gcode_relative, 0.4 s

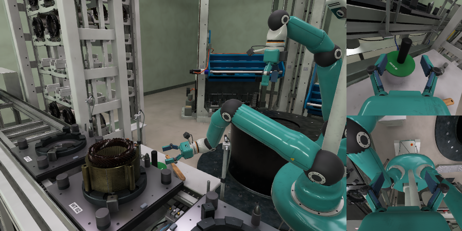R 300 53 1270, 0 0 -100, 0 -100 0, 96. L 670 278 908, 64 75 -19, 77 -60 22, 81. Camera 32 948 1430, 62 -71 -33, -75 -66 0

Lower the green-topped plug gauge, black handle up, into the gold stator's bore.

T2 G91 G1 X5.2 Y5.4 Z-1.4 A2.2 B0.6 C-2.0 S66.3
